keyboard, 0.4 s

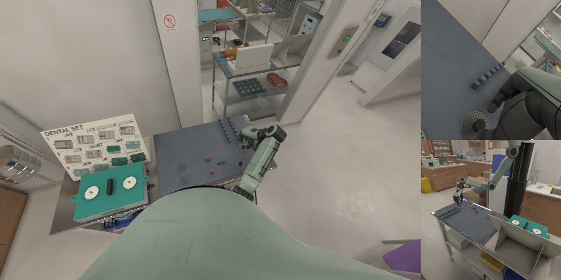R 210 784 521, -2 100 3, -53 -3 85, 19, tips 19 30 149, 20 82 150, 8 52 90, -13 48 80. Base. Camera 1699, 0 82 57, 100 0 0

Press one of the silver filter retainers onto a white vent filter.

> d1 f12 s2
